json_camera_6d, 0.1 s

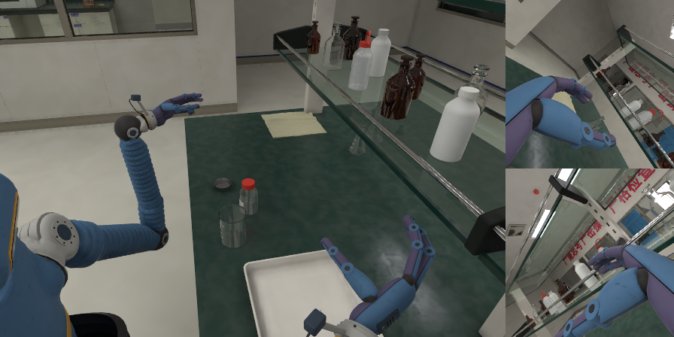R 190 111 551, -3 -69 73, 94 -27 -22, 116, tips 15 -27 139, 23 111 142, 6 111 142, -11 111 137. L -195 -220 1130, 99 -11 -7, 0 54 -84, 80, tips 19 -10 147, 23 -105 142, 6 -105 142, -9 -30 112. Camera 846, 0 -83 -56
{"right": {"position": [0.190, 0.111, 0.551], "rotation": [-0.343, -0.676, -0.652, 0.939, -0.265, -0.219], "gripper": 0.116, "thumb": [0.015, -0.027, 0.139], "index": [0.023, 0.111, 0.142], "middle": [0.006, 0.111, 0.142], "ring": [-0.011, 0.111, 0.137]}, "left": {"position": [-0.195, -0.220, 1.130], "rotation": [-0.129, -0.837, -0.531, -0.001, 0.536, -0.844], "gripper": 0.080, "thumb": [0.019, -0.010, 0.147], "index": [0.023, -0.105, 0.142], "middle": [0.006, -0.105, 0.142], "ring": [-0.009, -0.030, 0.112]}}

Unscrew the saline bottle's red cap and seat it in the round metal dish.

{"right": {"position": [0.190, 0.111, 0.552], "rotation": [-0.343, -0.675, -0.653, 0.939, -0.265, -0.219], "gripper": 0.116, "thumb": [0.015, -0.027, 0.139], "index": [0.023, 0.111, 0.142], "middle": [0.006, 0.111, 0.142], "ring": [-0.011, 0.111, 0.137]}, "left": {"position": [-0.195, -0.220, 1.129], "rotation": [-0.129, -0.837, -0.532, -0.001, 0.537, -0.844], "gripper": 0.077, "thumb": [0.020, -0.014, 0.149], "index": [0.023, -0.105, 0.142], "middle": [0.006, -0.105, 0.142], "ring": [-0.008, -0.022, 0.101]}}
